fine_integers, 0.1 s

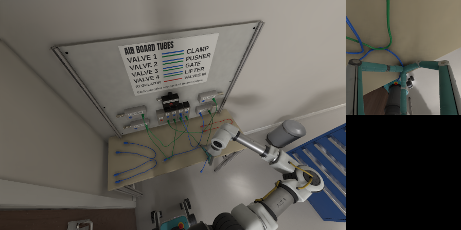R 421 -344 -21, 0 0 -100, -86 -50 0, 0, tips 0 -7 167, 4 3 168, -6 4 168. Base. Head -16 53. Camera 218 -29 864, 57 -17 -80, -28 -96 0
42086,-34396,-2068,27204,-15619,-15,2,0,-705,16713,443,257,16769,-599,374,16766,0,0,0,-2873,9296

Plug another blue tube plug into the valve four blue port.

43087,-36019,-2005,27183,-15643,-22,0,0,-165,16437,-252,-169,16406,60,-42,16400,0,-5,0,-2876,9313
